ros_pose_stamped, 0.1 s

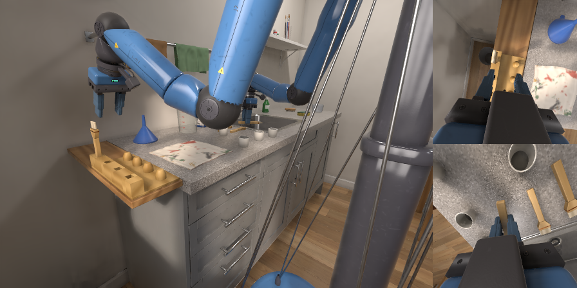R 495 -326 986, -2 10 -99, 96 -28 -5, 15. L 535 343 1105, 43 1 -90, 2 -100 0, 45. Base. Camera -110 573 1199, 64 -70 -31, -74 -68 1
right_pose: {position: {x: 0.4949, y: -0.3263, z: 0.9856}, orientation: {x: -0.799, y: -0.600, z: -0.021, w: 0.047}}
right_gripper: {position: 0.0147}
left_pose: {position: {x: 0.5350, y: 0.3427, z: 1.1055}, orientation: {x: -0.975, y: -0.009, z: -0.220, w: 0.003}}
left_gripper: {position: 0.0453}
base: {forward: 0.0000, left: 0.0000, turn_left: 0.000}

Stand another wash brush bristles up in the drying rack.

right_pose: {position: {x: 0.4973, y: -0.3063, z: 0.9891}, orientation: {x: -0.834, y: -0.544, z: -0.033, w: 0.088}}
right_gripper: {position: 0.0000}
left_pose: {position: {x: 0.5302, y: 0.3307, z: 1.1061}, orientation: {x: -0.975, y: -0.009, z: -0.220, w: 0.002}}
base: {forward: 0.0001, left: 0.0001, turn_left: 0.000}
